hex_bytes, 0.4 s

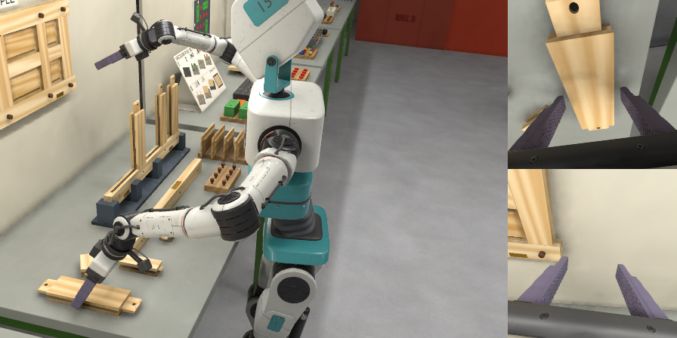R -481 518 1807, -83 50 26, 30 0 95, 82. L -373 910 1076, -48 87 12, -24 0 -97, 94. Base. Camera 939, 3 45 89, 100 -6 0

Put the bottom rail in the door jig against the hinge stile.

8008008008008008005CC8257FE84C80080080094B800800800
